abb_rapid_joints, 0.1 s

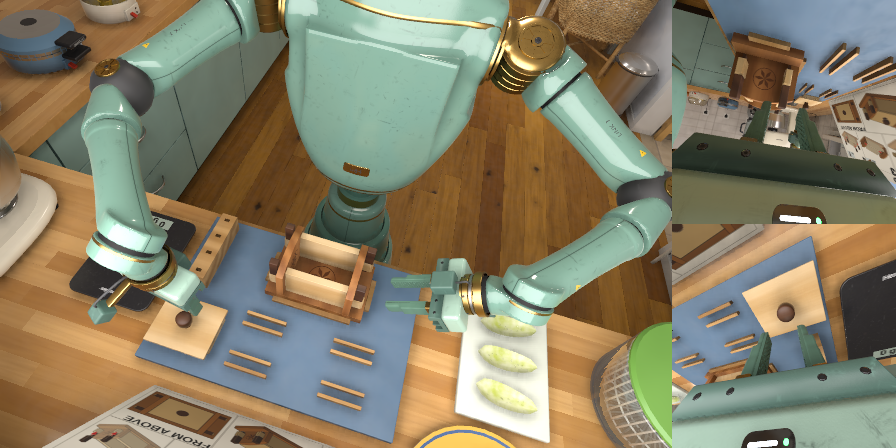R joints 80 31 -81 71 119 -106 82, 542 -202 108, -8 9 -99, -16 -98 -7, 38. L joints 61 59 -73 105 137 -59 129, 425 143 140, 0 -82 -57, 100 0 0, 36. Torso joints 427. Base. Camera 755 74 758, -58 -9 -81, -28 96 9
T_ROB_R: MoveAbsJ [79.7,31.2,-81.5,70.9,118.7,-106.1,81.6], vmax, fine, tool0;
T_ROB_R: g_MoveTo 37.7;
T_ROB_L: MoveAbsJ [61.0,58.8,-73.4,104.6,136.6,-58.8,128.5], vmax, fine, tool0;
T_ROB_L: g_MoveTo 36.2;
Set_torso [426.7];
Set_base [0.0,0.0,0.0];

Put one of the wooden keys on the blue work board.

T_ROB_R: MoveAbsJ [80.0,32.3,-81.3,70.7,124.3,-106.4,87.3], vmax, fine, tool0;
T_ROB_L: MoveAbsJ [61.0,58.8,-73.4,104.7,136.5,-58.8,128.5], vmax, fine, tool0;
Set_base [0.2,-0.2,0.0];
